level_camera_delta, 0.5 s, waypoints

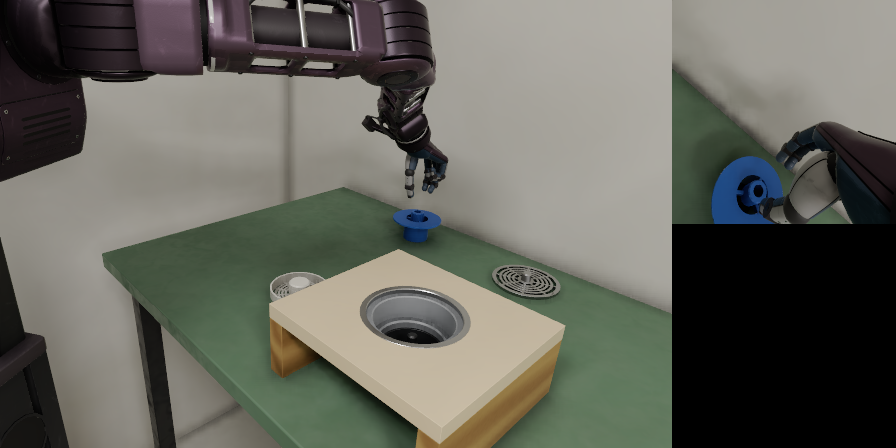R 178 331 951, 0 100 0, 74 0 67, 40, tips 13 13 104, 20 65 105, 5 66 105, -8 34 55, -18 33 50. Base. Camera 437, 1 40 92, 100 -3 0

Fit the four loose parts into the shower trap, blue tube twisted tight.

R500546494t500500499i500501500m500500500r500501499l500500500 B500500500
